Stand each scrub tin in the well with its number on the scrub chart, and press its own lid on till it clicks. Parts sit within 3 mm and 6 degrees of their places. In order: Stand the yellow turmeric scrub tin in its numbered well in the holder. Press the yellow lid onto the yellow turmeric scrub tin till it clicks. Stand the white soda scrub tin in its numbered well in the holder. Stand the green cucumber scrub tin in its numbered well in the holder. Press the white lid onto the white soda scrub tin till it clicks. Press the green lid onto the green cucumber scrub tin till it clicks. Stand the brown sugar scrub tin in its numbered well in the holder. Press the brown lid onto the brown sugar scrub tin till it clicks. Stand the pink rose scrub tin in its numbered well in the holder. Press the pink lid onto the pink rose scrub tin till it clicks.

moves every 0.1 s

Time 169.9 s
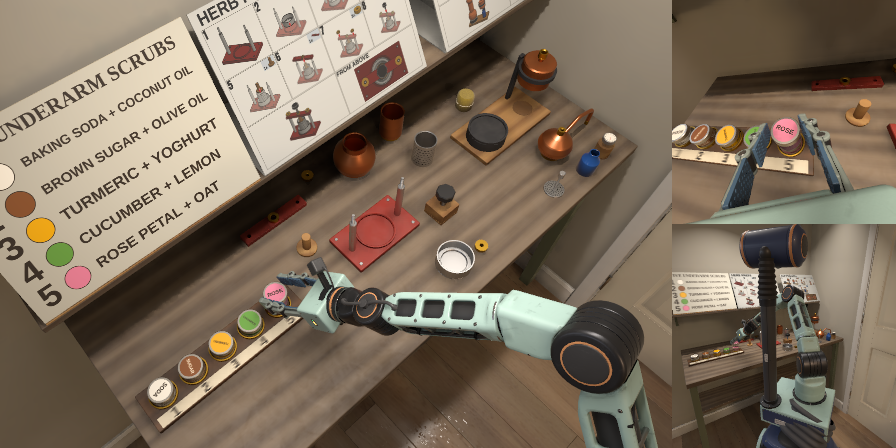C558 R473768380432562540551500586050e585677318

hold
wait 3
R499506501498500498500
R498509502497500496500
R497510502498500496500
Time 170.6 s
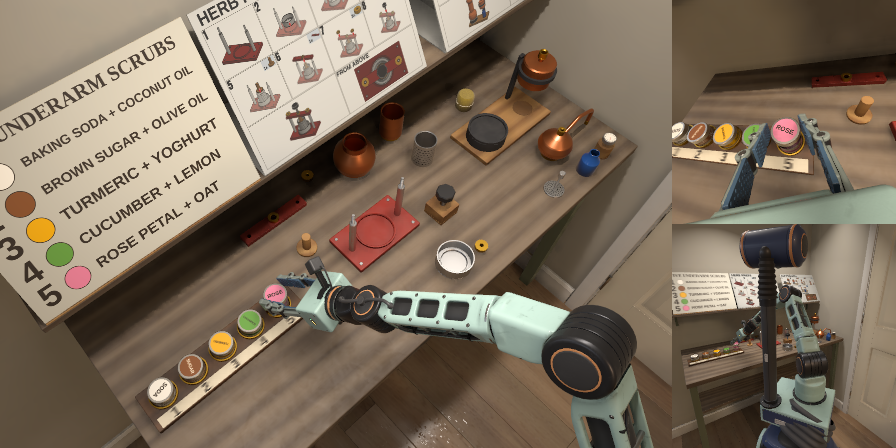C558 R473770380434564539551501586050e580676315

R498511501498500496500
R499511500
R500508500
R502504500
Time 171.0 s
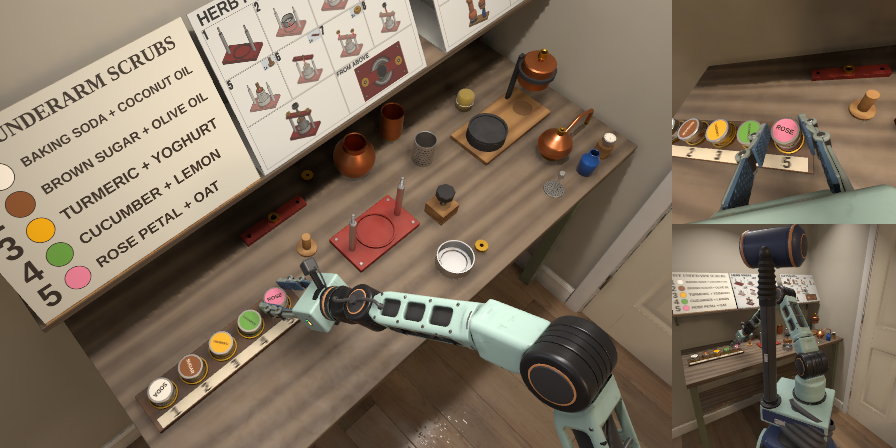C558 R472775381436567538551500586050e575677313

R502502499
R502501498
R502502499501500501500
R502505499502500502500
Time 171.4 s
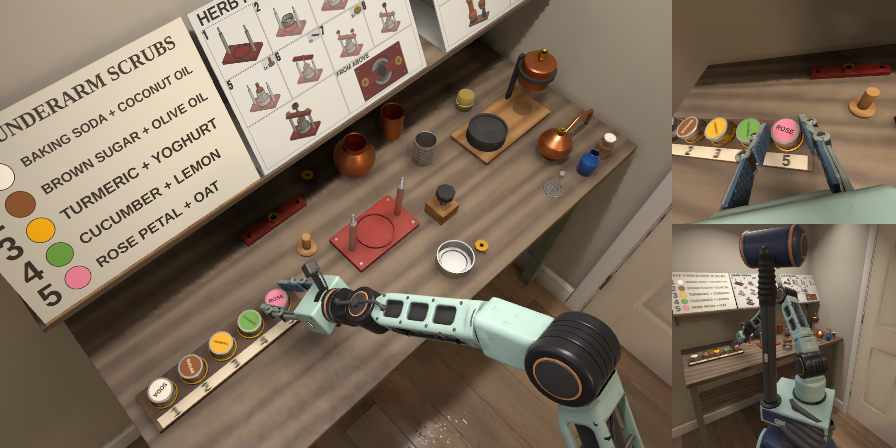C558 R473775380436567538551500586050e577677315

R502503499502500504500
R501502500502499504500
R500502501501499504500
R499505500
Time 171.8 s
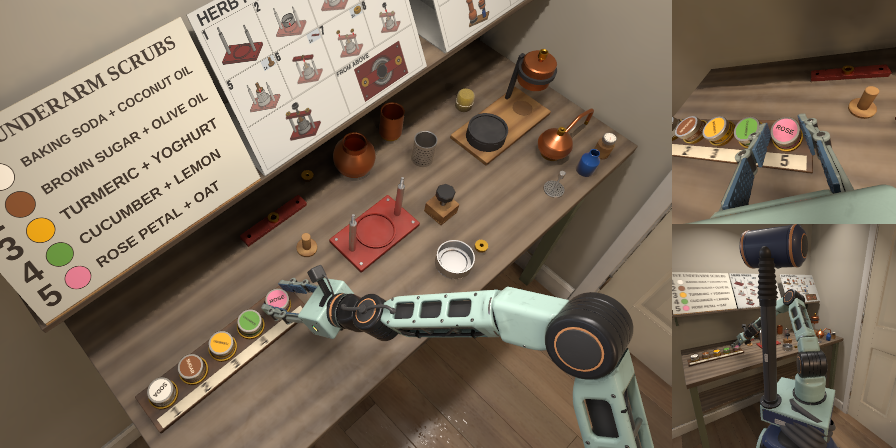C558 R473777380432562540551500586050e586683325

R500506500
R499506500500500500500
R499505500
R500500500
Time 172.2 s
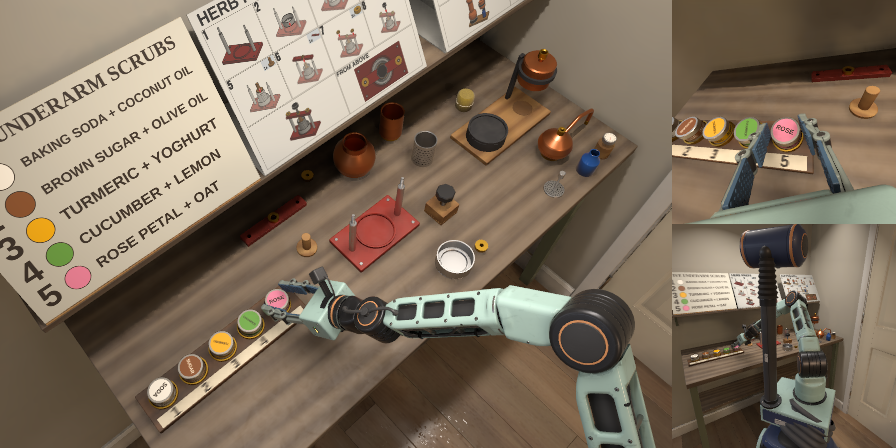C558 R473777380432561540551500586050e588685327

R500495500
R500494500
hold
hold
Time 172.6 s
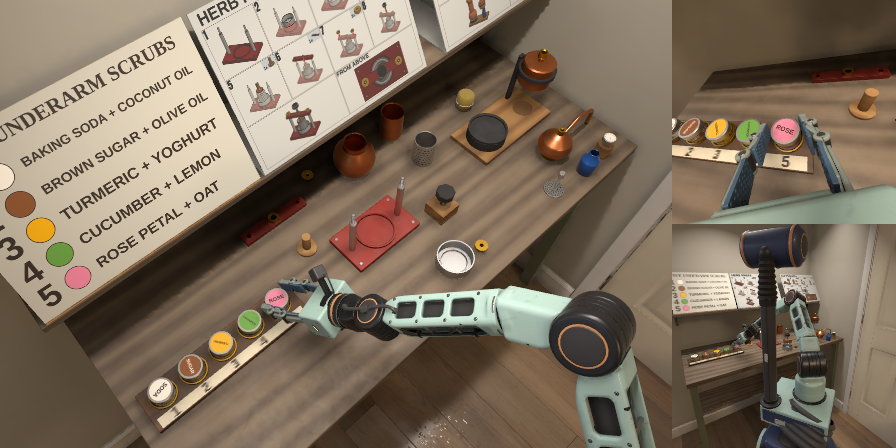C558 R473776380432561540551500586050e587683325

hold
hold
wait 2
R500504500
R500507500500500500515
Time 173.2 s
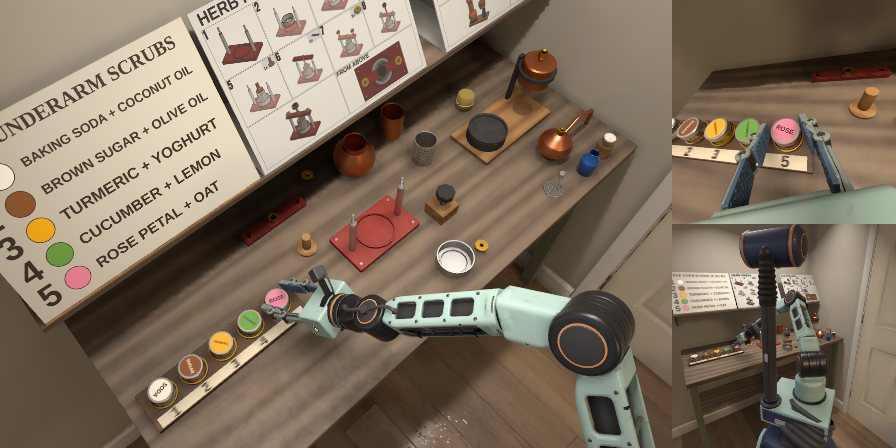C558 R473777380432561540551500586051e587683325

R499505501500500500508
hold
R500500499
hold
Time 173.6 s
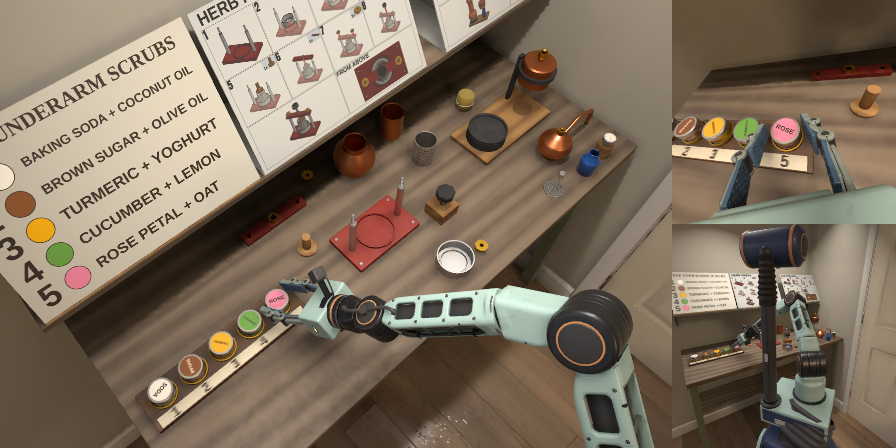C558 R473777380432561540551500586059e587684326

hold
hold
R500493500
R500485500
R502474498
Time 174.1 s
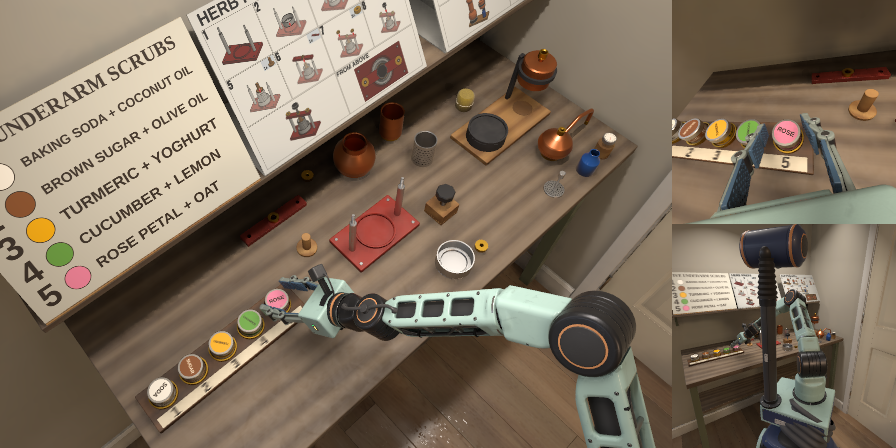C558 R473774380432561540551500586059e587682324

R506466497500500500540
R514462491500500500540
R521463487500500500540
R525468485500500500535
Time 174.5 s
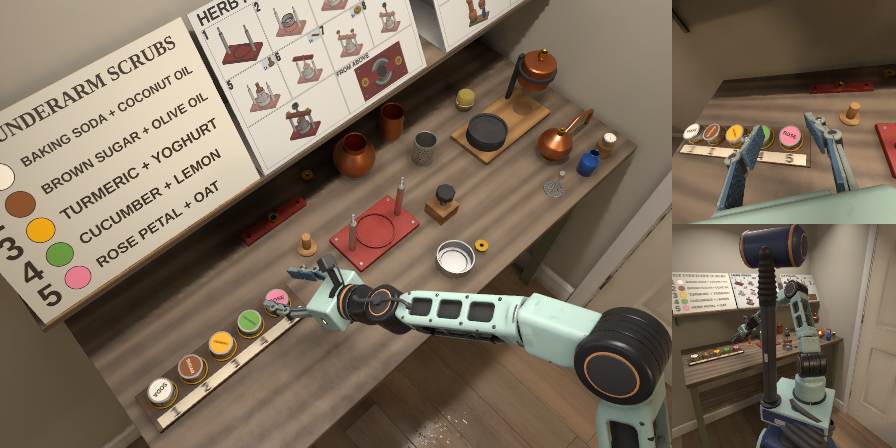C558 R479758377432561540551500586077e590669311

R525475485
R520484488
R513490492
R506496497
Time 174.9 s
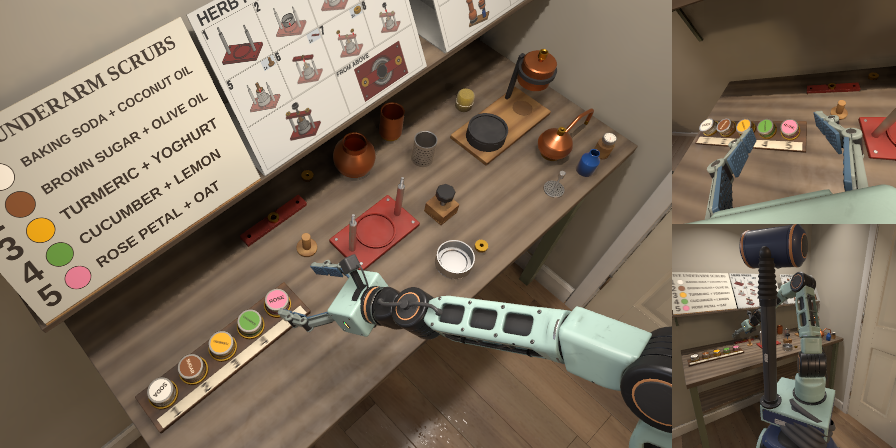C558 R487750371432561540551500586100e598662302

hold
R500501500
hold
hold
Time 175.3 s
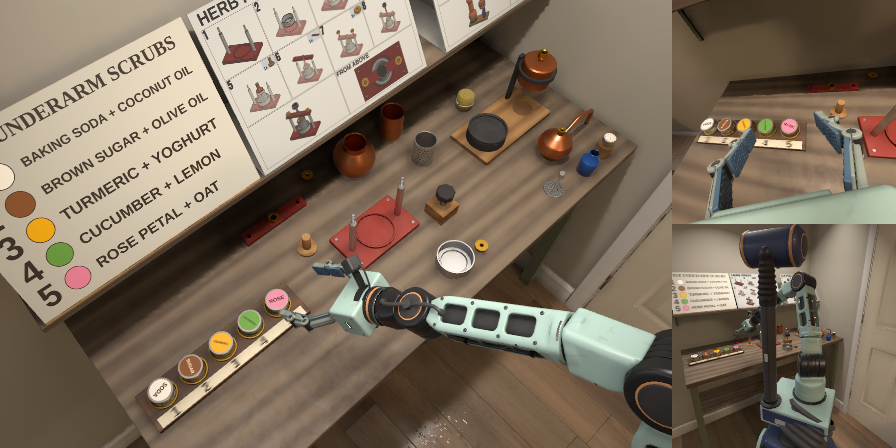C558 R488750371432561540551500586100e598661302

hold
hold
hold
hold
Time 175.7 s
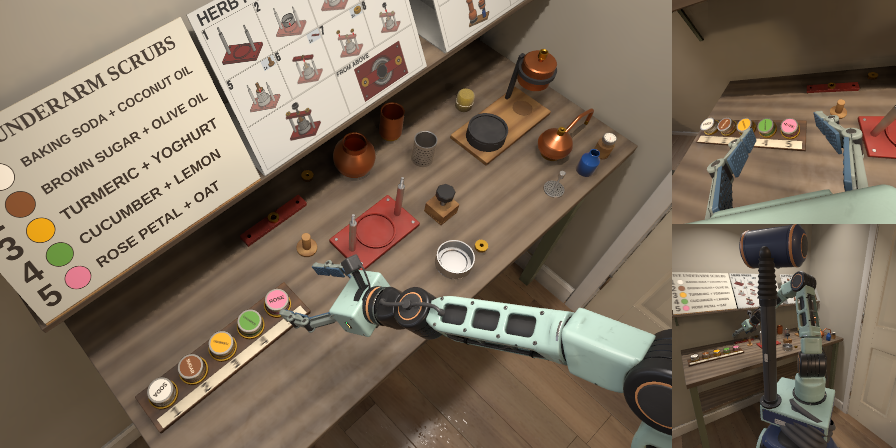C558 R488750371432561540551500586100e598661302

done
